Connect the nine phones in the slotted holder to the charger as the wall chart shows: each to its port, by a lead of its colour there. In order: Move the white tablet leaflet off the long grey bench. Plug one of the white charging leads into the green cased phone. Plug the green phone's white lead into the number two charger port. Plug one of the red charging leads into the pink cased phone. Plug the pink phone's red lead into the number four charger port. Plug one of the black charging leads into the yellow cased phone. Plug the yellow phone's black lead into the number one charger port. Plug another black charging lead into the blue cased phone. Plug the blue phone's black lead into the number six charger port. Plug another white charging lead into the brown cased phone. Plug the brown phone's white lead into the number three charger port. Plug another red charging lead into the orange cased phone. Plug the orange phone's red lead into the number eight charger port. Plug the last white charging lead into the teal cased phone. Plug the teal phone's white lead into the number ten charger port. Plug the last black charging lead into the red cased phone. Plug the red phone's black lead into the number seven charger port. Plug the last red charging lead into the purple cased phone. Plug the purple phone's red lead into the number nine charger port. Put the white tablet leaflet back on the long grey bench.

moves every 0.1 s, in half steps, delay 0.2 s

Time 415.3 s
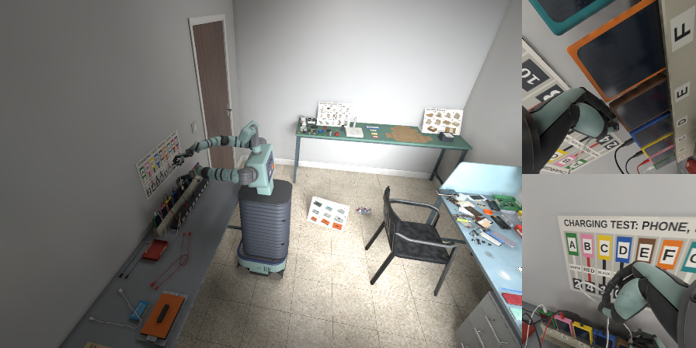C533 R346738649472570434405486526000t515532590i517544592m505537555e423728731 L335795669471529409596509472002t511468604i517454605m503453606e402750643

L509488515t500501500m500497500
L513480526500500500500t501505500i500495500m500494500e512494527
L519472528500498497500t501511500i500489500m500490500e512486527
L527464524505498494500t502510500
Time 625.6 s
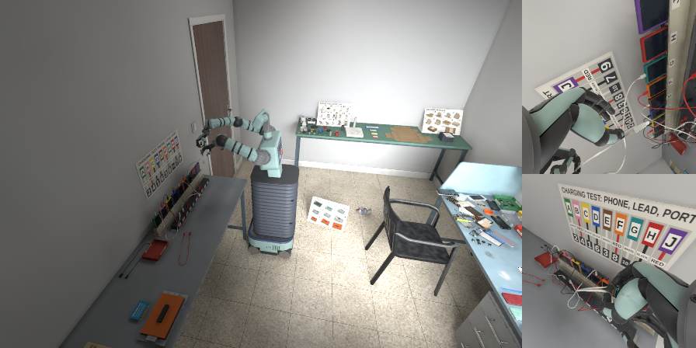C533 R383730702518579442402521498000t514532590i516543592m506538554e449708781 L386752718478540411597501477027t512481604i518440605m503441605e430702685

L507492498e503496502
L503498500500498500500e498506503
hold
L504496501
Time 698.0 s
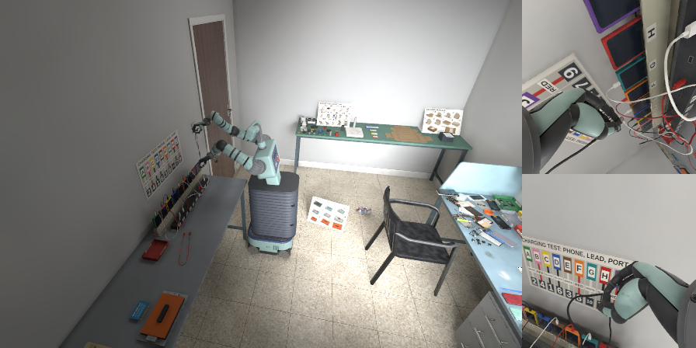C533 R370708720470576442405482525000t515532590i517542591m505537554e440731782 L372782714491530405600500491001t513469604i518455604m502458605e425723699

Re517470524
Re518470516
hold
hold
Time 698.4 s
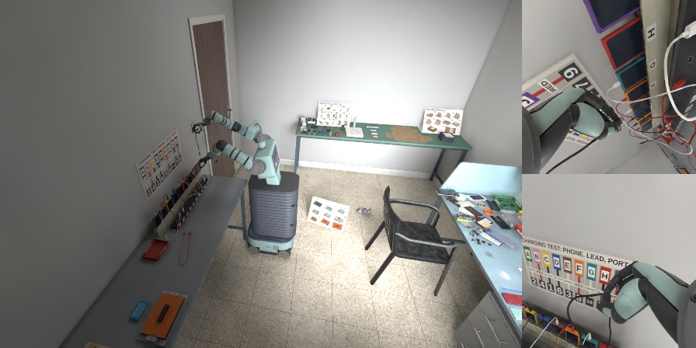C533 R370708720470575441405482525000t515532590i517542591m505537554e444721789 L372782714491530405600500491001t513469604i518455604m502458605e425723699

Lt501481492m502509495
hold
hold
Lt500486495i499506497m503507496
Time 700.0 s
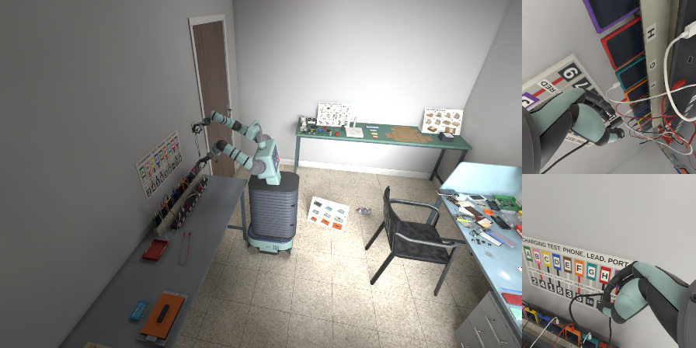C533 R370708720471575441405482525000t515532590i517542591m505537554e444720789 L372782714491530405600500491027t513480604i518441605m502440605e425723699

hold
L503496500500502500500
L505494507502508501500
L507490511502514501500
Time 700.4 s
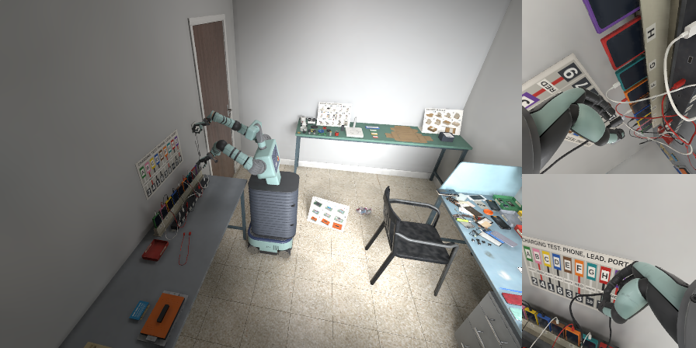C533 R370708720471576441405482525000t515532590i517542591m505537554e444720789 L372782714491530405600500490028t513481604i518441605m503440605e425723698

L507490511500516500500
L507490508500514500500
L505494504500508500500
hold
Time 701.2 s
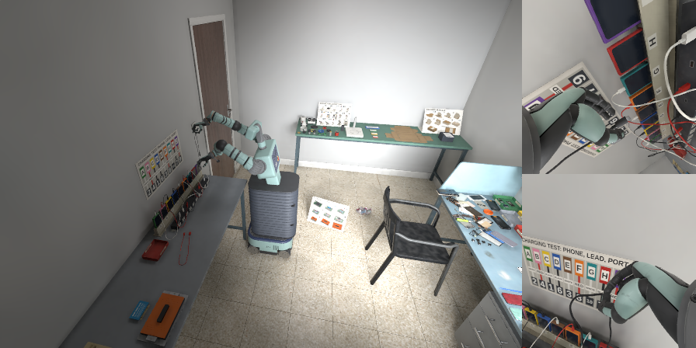C533 R370708720471576441405482525000t515532590i517542591m505537554e444720789 L372780717479531407598500478028t513481604i518441605m503440605e425721696

L500506490502490501500m500501500
L500506490500492500500t500491498i500506498m500503499
L499506492t500499500i500501500m500501500
Lt500494499i500504499m500503500
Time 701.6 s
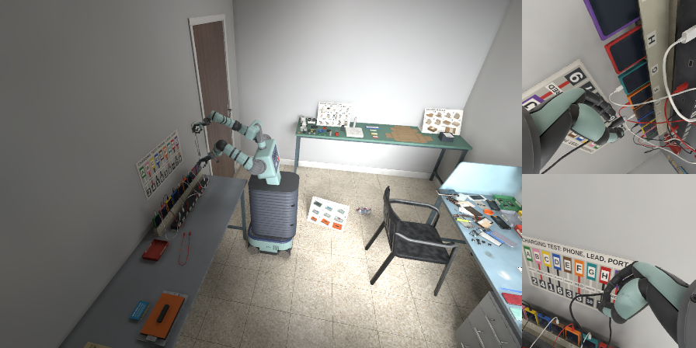C533 R370707720471576441405482525000t515532590i517542591m505537554e444720789 L372782715484531406599500483021t513477604i518444605m503442605e425722697

Lt500502501i500498501m500501501
Lt500498500i500501500m500501500
Lt500501501m500502500
Lt500497500i500504500m500505500
Lt500497500m500505500
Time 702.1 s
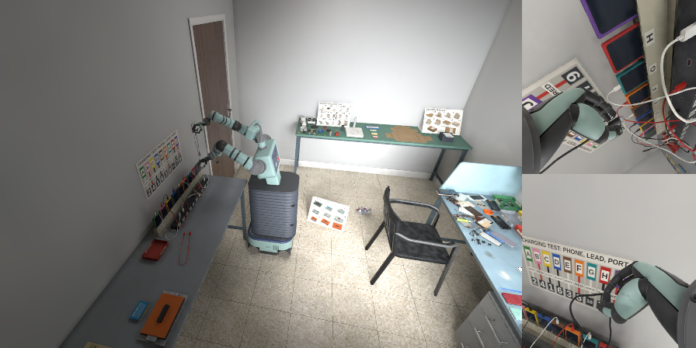C533 R370707720471576441405482525000t515532590i517542591m505537554e444720789 L372782715484531406599500484017t513475604i518445605m503444605e424722696

Lt500496500i500504500m500505500
Lt500496500i500504500m500505500
Lt500496500i500504500m500505500
Lt500496500i500504500m500505500
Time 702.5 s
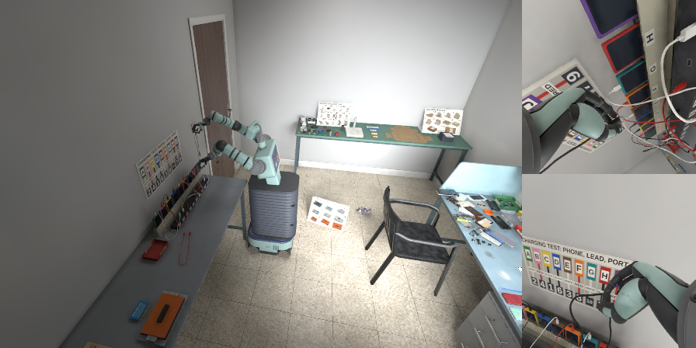C533 R370707720471576441405482525000t515532590i517542591m505537554e444720789 L372782715484531406599500484010t513472604i518449605m503449605e424722696

Lt500499500i500505500m500506500
Lt500496499i500502499m500502499
Lt501488495i499506497m500503497
Lt502481492i499509495m500504496
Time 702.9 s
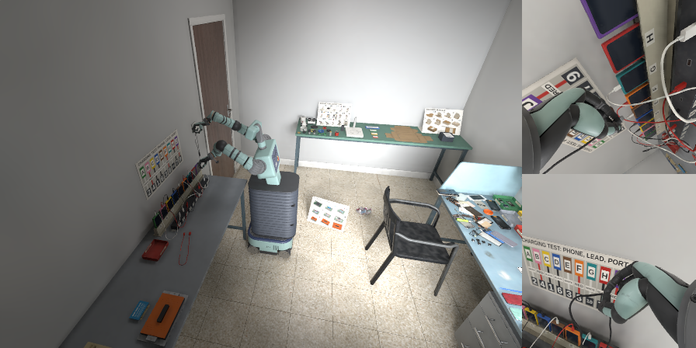C533 R370707720471576441405482525000t515532590i517542591m505537554e444720789 L372782715484531406599500484004t513471605i518453606m503455606e424722696

Lt502481492i499510495
Lt501483493i499511495m501506497
hold
hold
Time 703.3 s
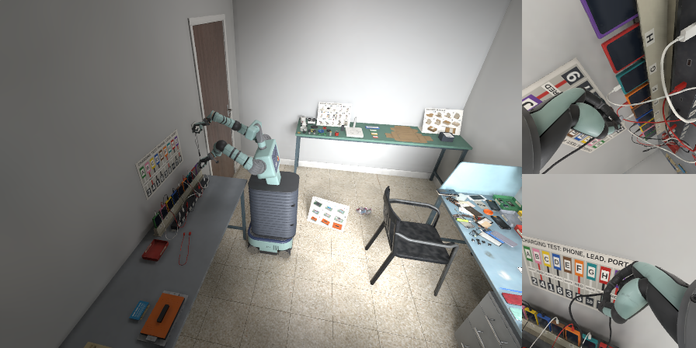C533 R370707720471576441405482525000t515532590i517542591m505537554e444720789 L372782715484531406599500484001t514468604i518453605m503454605e424722696

R496510499497496498500 L487498510
R484524498494494495500 L469498524
R470540496492492491500 L448500540500500497500
R462552493490490487500 L431500555
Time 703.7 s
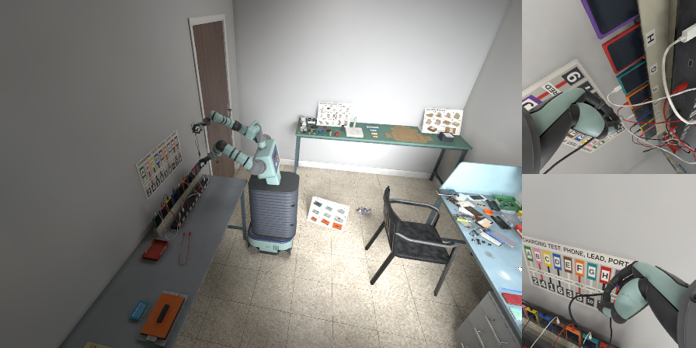C533 R369709720473575440404484523000t515532590i517542591m505537554e443723789 L369782716484531406599500484001t513468604i517453605m504454605e423725698

R459556493488488486500 L424502557
R462556493488488486500 L431506552500502500500
R475548493490492490500 L449512539
R488538496494496495500 L471522523
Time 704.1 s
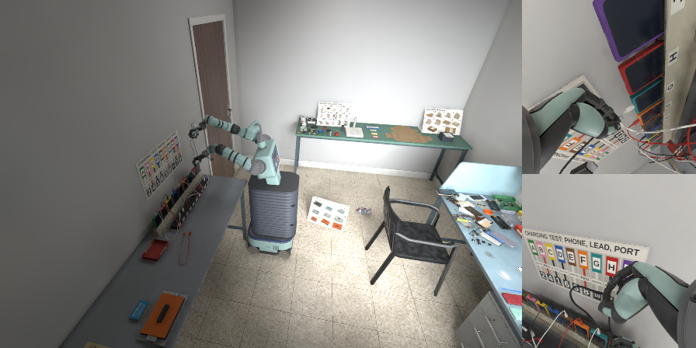C533 R360721718486572432401495516000t515532590i517542591m505537554e439730784 L354783728486532406599498485001t513468604i517453605m504454605e421742709

R497530498 L488528511
R503522500 L500528503
R504510501 L504518498500502500500
hold
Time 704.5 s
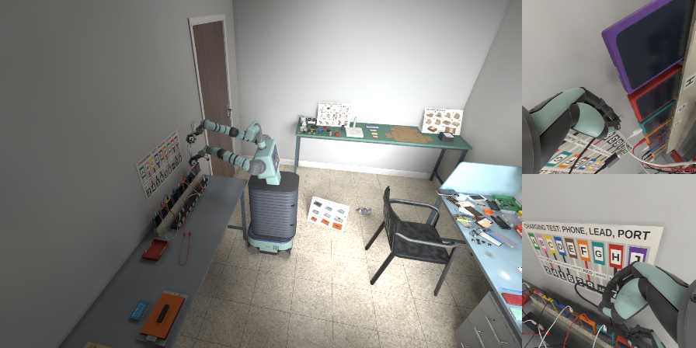C533 R357729717491570429401500513000t515532590i517542591m505537554e438734785 L348788733486532406599498485001t513468604i517453605m504454605e422751714

L504498498
hold
hold
hold
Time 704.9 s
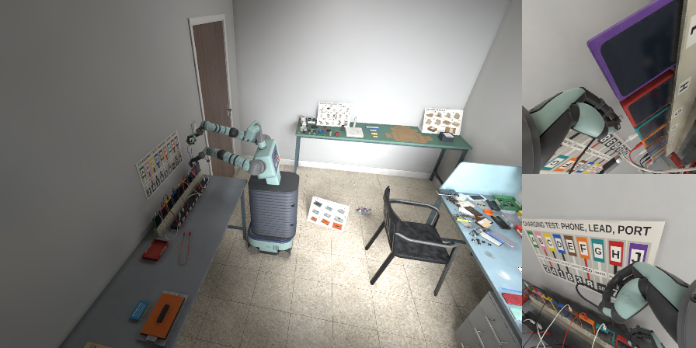C533 R357731717490570429401500513000t515532590i517542591m505537554e437735786 L348791733485532406599498484001t513468604i517453605m504454605e421753714

hold
R506498499 L505496497
hold
hold
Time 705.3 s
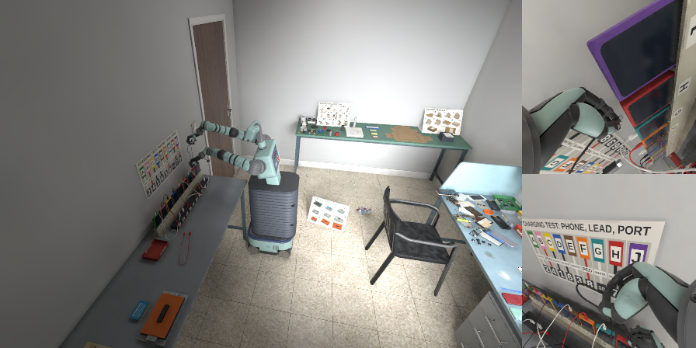C533 R357731717490570429401500513000t515532590i517542591m505537554e437736786 L348791733485532406599498484001t513468604i517453605m504454605e421753714

hold
L508500496500520500500t501480491i500513495m500507497
L513502493500536500500t503472485i499518491m500510495
L512500492500526500500t503471484i498519491
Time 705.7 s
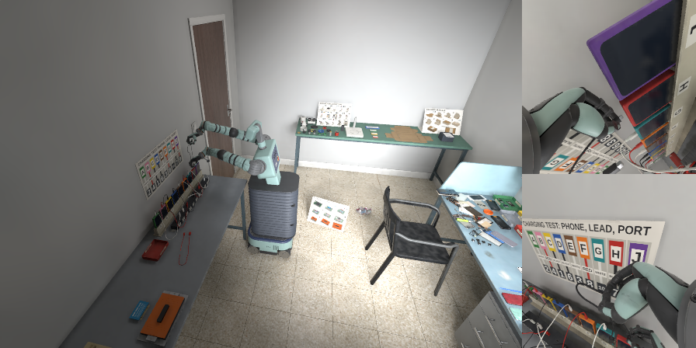C533 R357731717490570429401500513000t515532590i517542591m505537554e437736786 L348791733483532407598498482001t513468604i517453605m504454605e420749711

Lt503471484m501511495
L503502500
L504504501
R504498501 L503506500502500504500m499513493
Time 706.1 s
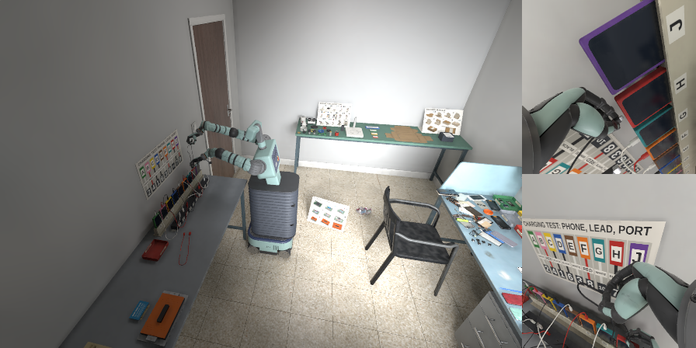C533 R357731717490570429401500513000t515532590i517542591m505537554e437736786 L348792732469531410594498467000t513467604i519454605m504454605e419744705

L504506498502500507500
L504506498502500507500
L502508497502500504500
hold
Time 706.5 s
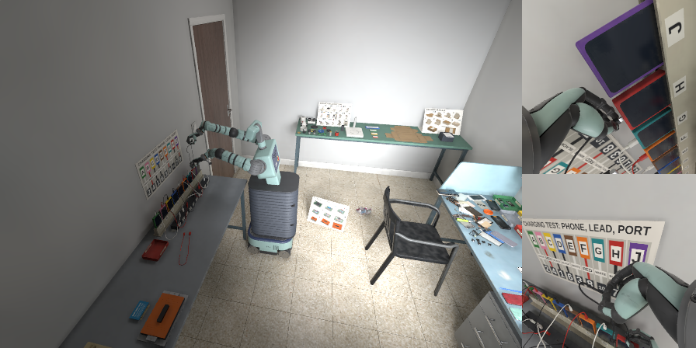C533 R358731717490570429401500513000t515532590i517542591m505537554e437736786 L349793732468531411594502467000t511467603i519455605m500454606e419745706

Lt508471484
hold
hold
L502496497
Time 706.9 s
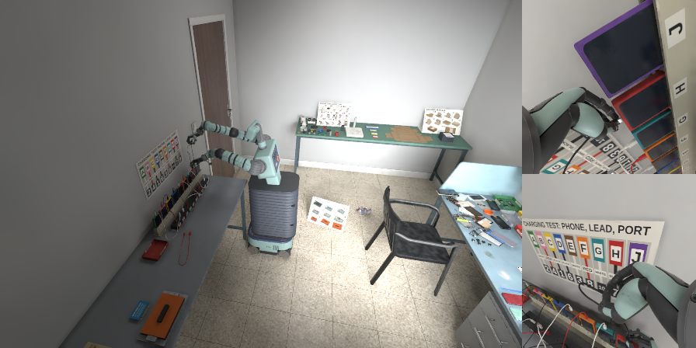C533 R358731717490570429401500513000t515532590i517542591m505537554e437736786 L349793732467531411594503467000t509467603i519455605m500453606e418745706

L501490498
L501486498
L504484498
hold
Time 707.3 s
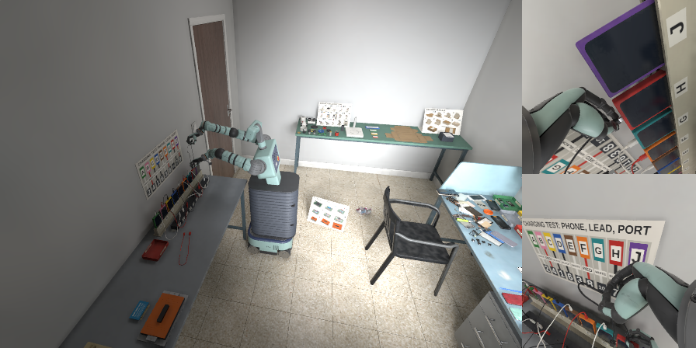C533 R357731717491570429401500513000t515532590i517542591m505537554e437736786 L348793732467531411594503467000t512467604i519455605m501454605e418744705

hold
R504498501 L503496500i497519490
hold
hold
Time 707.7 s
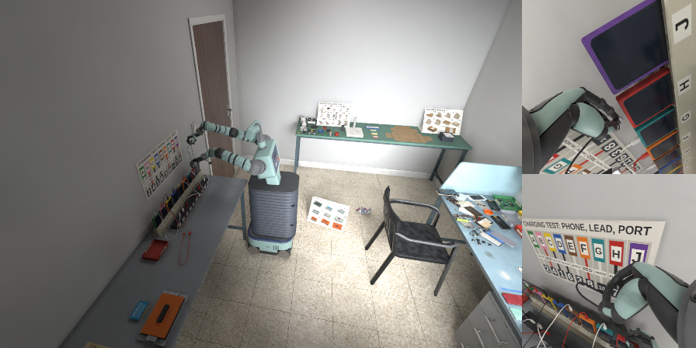C533 R357731717490570429401500513000t515532590i517542591m505537554e437736786 L349791732467531411594503467000t512467604i519455605m501454605e419744705

hold
L502500501
L500502503
L502504501
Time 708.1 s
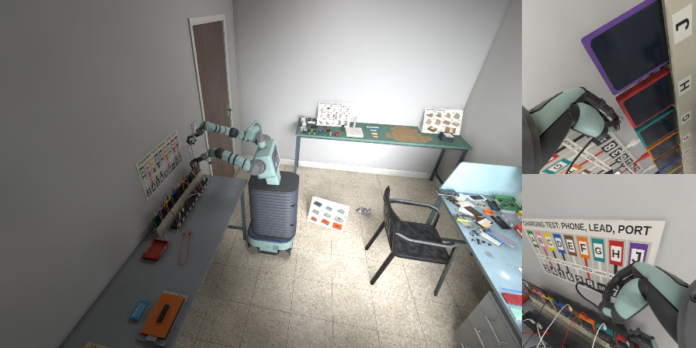C533 R357731717490570429401500513000t515532590i517542591m505537554e437736786 L348791732467531411594503467000t512467604i518454605m501455605e419744705

L503506500502500501500
L504506498502500504500
L504506498501500506500
L502508497502500507500e502508507
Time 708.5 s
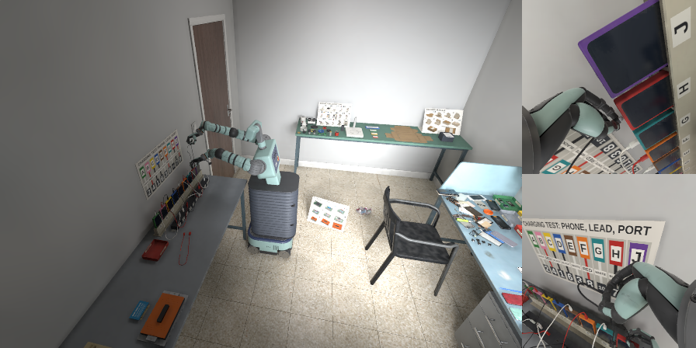C533 R357731717490570429401500513000t515532590i517542591m505537554e437736786 L348793732467532411594504467000t512467604i518454605m501455605e418745706

L502508497501500506500
L501506498500500503500
Li498519489m504512492
hold
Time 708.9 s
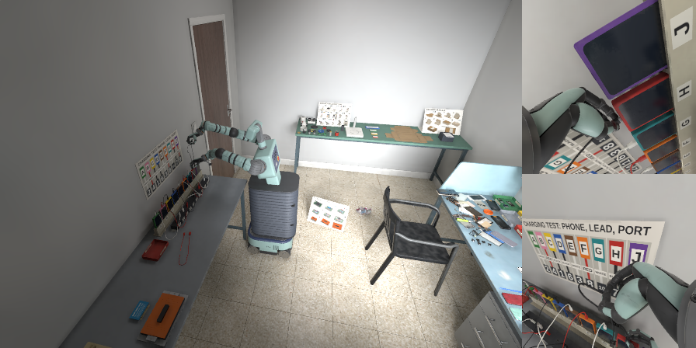C533 R358731717490570429401500513000t515532590i517542591m505537554e437736786 L348794732466530411594509467000t511467604i518454605m501455605e419746707

hold
L502508497
L502512497
L502514497
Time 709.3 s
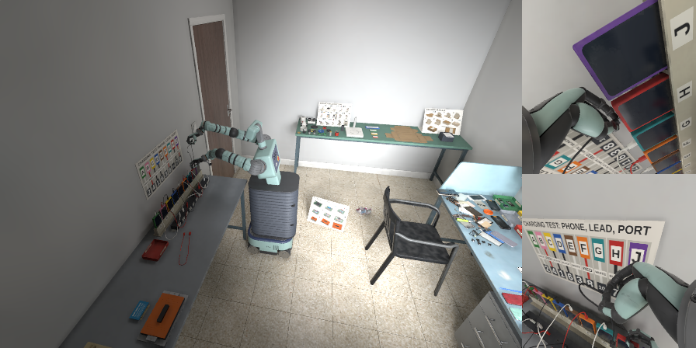C533 R358731717490570429401500513000t515532590i517542591m505537554e437736786 L348794732466530411594509467000t511467604i518455604m501455604e419746707

L501512496
L501510496
hold
hold
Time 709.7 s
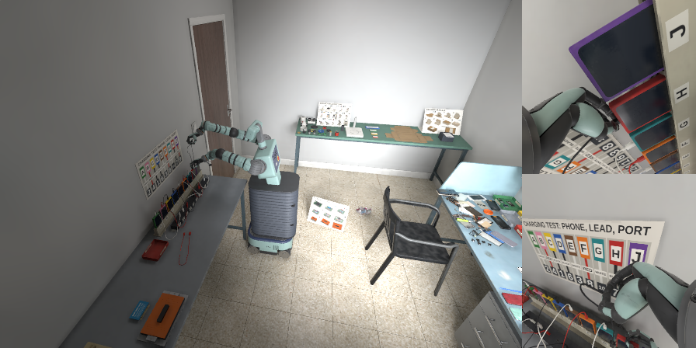C533 R358731717490570429401499513000t515532590i517542591m505537554e437736786 L348795732466530411594509467000t511467604i518455604m500454605e419747707

L502502497t504484494i499510496m502507497
L502496497t501500500i500500501m500501500
L501496498t500501500i500499500m500499500
L503494500t500501499i500499499m500498499
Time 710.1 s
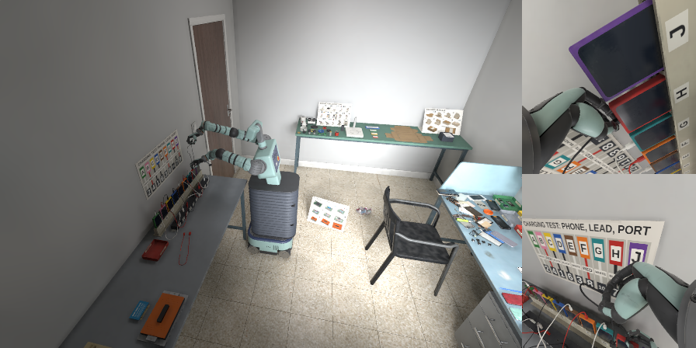C533 R357731717490570429401500513000t515532590i517542591m505537554e437736786 L349795732466531411594509467001t511468604i518454605m500454605e419746707

L508488512t500501499i500498499m500498499
L512478527t500502500i500497500m499497500
L516462531502498497500t500508500i500490500m500491500
L522448527505494494500t501510501i500489501m501489501
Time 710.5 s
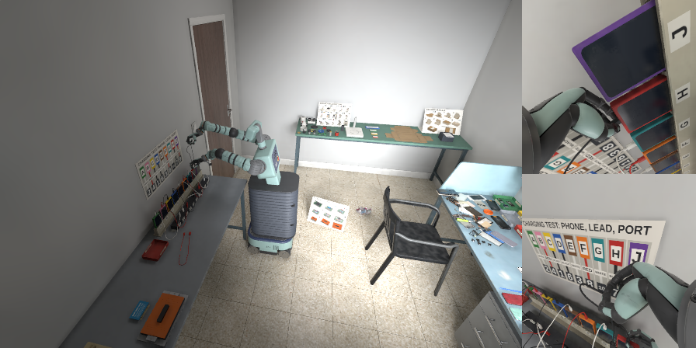C533 R357731717490570429401500513000t515532590i517542591m505537554e437736786 L349794733466531411594509467005t511470604i518452604m500452604e419746707

L529426518509486489500m502492501
L536408503511482486500m502496501
L537404479513488487500t501502500m502499500
L534414458515494491500m502499500e511422447
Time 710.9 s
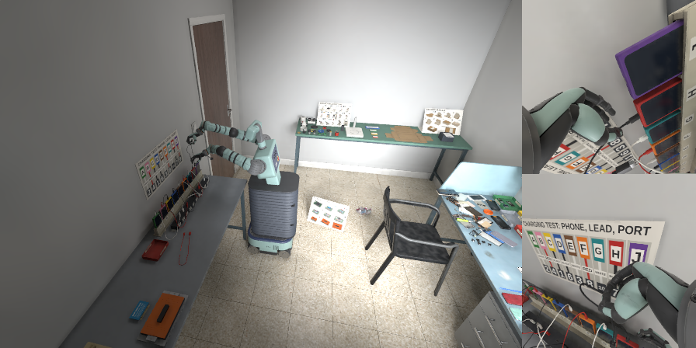C533 R357731717490570429401500513000t515532590i517542591m505537554e437736786 L354781739475537411596504474025t512480604i518441605m501441605e423738710

L528436456514498496500e508438448
L519458467510498497500
L509478482
L502492494501498498500
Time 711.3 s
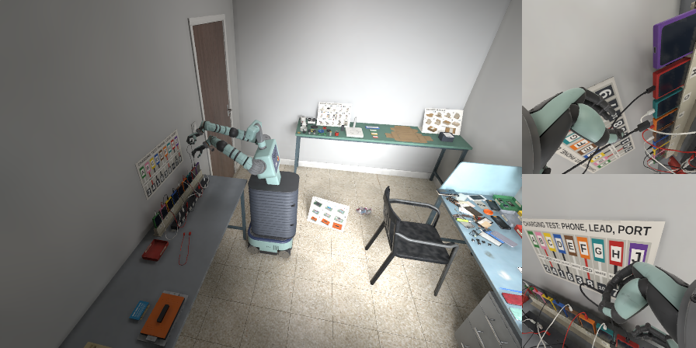C533 R357731717490570429401500513000t515532590i517542591m505537554e437736786 L361765732480547414597501477027t512481604i518441605m503440605e425723699

hold
hold
L502512494
L500528487
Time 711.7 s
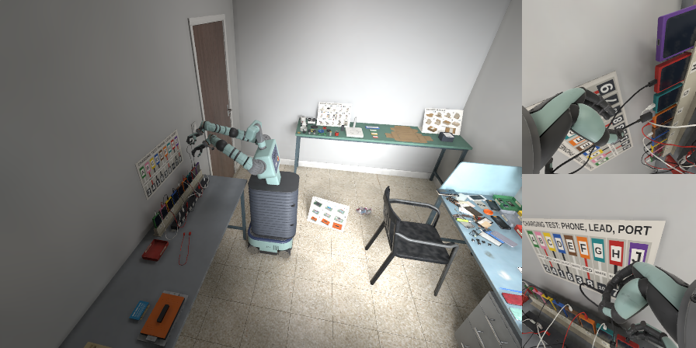C533 R357731717490570429401500513000t515532590i517542591m505537554e437736786 L361763730481549415598500478027t513481604i518441605m504440605e425722698

L497540482500502500500
L493546479
L493544477502502501500
L496536473
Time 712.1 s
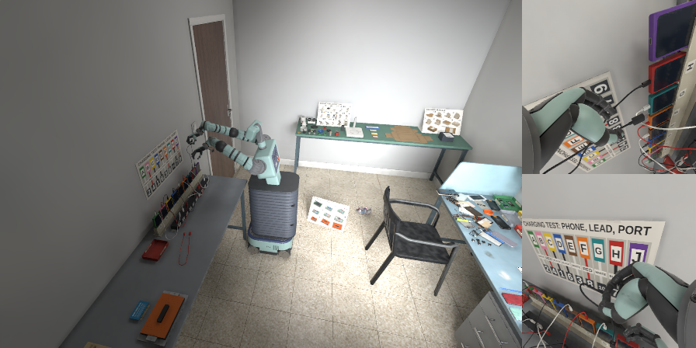C533 R357731717490570429401500513000t515532590i517542591m505537554e437736786 L360771728480548415597500477027t513481604i518441605m504440605e422726695

L497526472500500500500
L496516476
L500506487
L502500497
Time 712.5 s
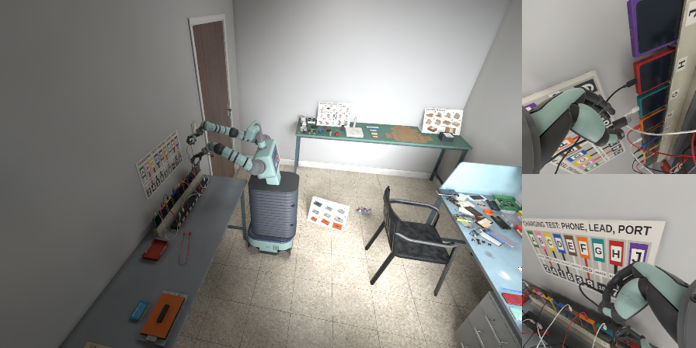C533 R357731717490570429401500513000t515532590i517542591m505537554e437736786 L358779722479549415597500477027t513481604i518441605m504440605e420728691

hold
hold
hold
hold
